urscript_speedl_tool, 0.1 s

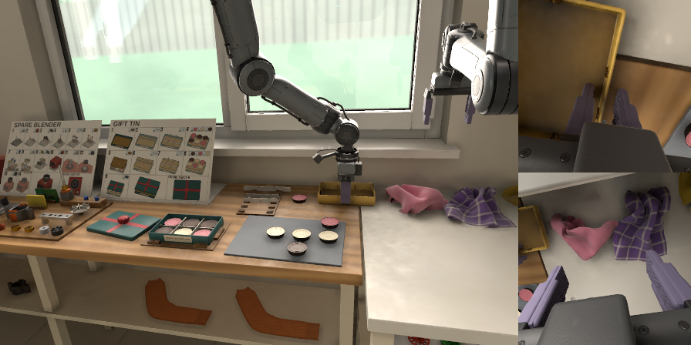R 503 214 972, 4 98 17, 97 0 -23, 94. L 244 458 1030, 0 100 0, -24 0 -97, 26. Base. Camera 488, -2 33 94, 100 6 0

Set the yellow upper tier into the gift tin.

speedl(in_tool([0.000, 0.000, 0.000, 0.00, 0.00, 0.00]), a=5) # right
rq_move(0) # right
speedl(in_tool([0.000, 0.000, 0.000, 0.00, 0.00, 0.00]), a=5) # left
rq_move(255) # left
set_base([0.000, 0.000, 0.00])
